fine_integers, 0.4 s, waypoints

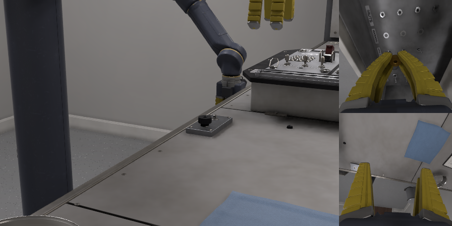R 591 -529 1030, 0 -1 -100, -20 -98 1, 110. L 526 409 588, 1 1 -100, 94 -34 0, 11. Camera 540 -1278 1103, -13 95 -27, 99 13 0
59098,-52932,103039,31205,-3136,10,11012,52570,40907,58794,-25639,-18047,-185,1098

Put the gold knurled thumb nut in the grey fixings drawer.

59108,-52931,103033,31210,-3139,10,11014,52914,41604,51751,-25650,-18058,-297,264
